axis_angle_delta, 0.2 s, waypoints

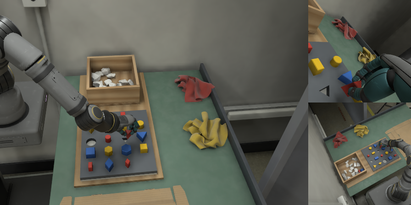R 482 -142 106, 13 16 -98, 92 34 18, 9, tips 13 28 104, 18 50 105, 4 49 105. Base. Camera 421 -851 897, 15 72 -67, 99 -16 5

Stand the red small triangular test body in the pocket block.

position: -0.5 1.7 -0.1; rotation: -0.74 -0.17 0.65 11.6; gripper: 0.0; thumb: 0.1 0.4 -0.1; index: 0.0 -0.2 -0.1; middle: 0.0 -0.1 0.0
